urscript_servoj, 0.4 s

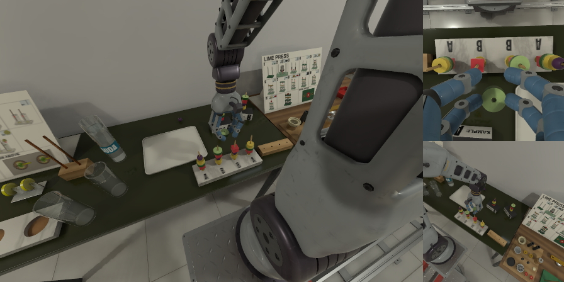R joints 3 6 130 0 58 -93, 618 -18 161, -23 0 -97, 0 100 1, 26, tips 18 -21 146, 18 21 146, -18 21 147, -18 -22 147. Torso joints 350. Base. Head -21 48. Camera 305 162 519, 62 -24 -75, -36 -93 0
servoj([0.0513, 0.1075, 2.2656, -0.0087, 1.0057, -1.6176])
rq_move(203)
set_thumb([0.018, -0.021, 0.146])
set_index([0.018, 0.021, 0.146])
set_middle([-0.018, 0.021, 0.147])
set_ring([-0.018, -0.022, 0.147])
set_torso([0.350])
set_base([0.000, 0.000, 0.0000])
set_head([-0.3694, 0.8444])

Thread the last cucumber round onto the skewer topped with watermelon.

servoj([0.1140, 0.0589, 2.3029, -0.0342, 1.0203, -1.6648])
rq_move(204)
set_index([0.018, 0.021, 0.147])
set_middle([-0.018, 0.013, 0.144])
set_ring([-0.018, -0.014, 0.144])
